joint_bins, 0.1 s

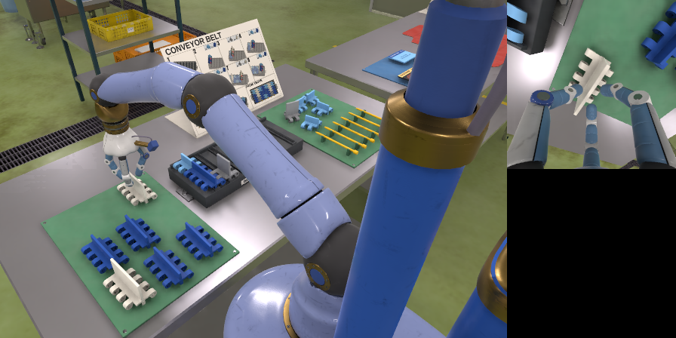R joints 1 56 14 55 -12 70 -79, 673 51 66, 0 -1 -100, 1 100 -1, 31, tips 0 -24 147, 20 12 146, -20 12 146. Torso joints 530. Base. Camera -131 369 725, 56 -54 -62, -69 -72 0

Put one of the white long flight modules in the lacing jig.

128 130 128 129 128 126 128 56 128 128 128 128 128 128 128 128 128 128 128 128 128
